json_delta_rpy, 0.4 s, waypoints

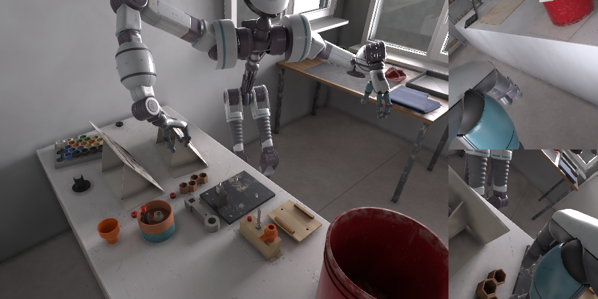R 468 -473 229, 15 7 -99, -43 91 0, 26, tips 22 26 153, 22 90 154, 9 54 93. L 490 437 317, 0 0 -100, -100 0 0, 119, tips 21 14 152, 30 -130 154, 6 -130 154. Base. Camera 1618 -494 1028, -79 15 -59, 21 98 -2

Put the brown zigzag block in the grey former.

{"right": {"position": {"x": 22.4, "y": 46.2, "z": -138.7}, "rotation": {"roll": 0.6, "pitch": -1.3, "yaw": -1.4}, "thumb": {"thumb_x": -0.4, "thumb_y": -0.7, "thumb_z": 0.0}, "index": {"index_x": -0.2, "index_y": 0.1, "index_z": 0.0}, "middle": {"middle_x": 0.0, "middle_y": 0.2, "middle_z": -0.6}}, "left": {"position": {"x": -0.3, "y": 0.2, "z": 0.0}, "rotation": {"roll": -0.1, "pitch": -0.1, "yaw": 0.0}}, "base": {"forward": 0.0, "left": 0.1, "turn_left": 0.0}}
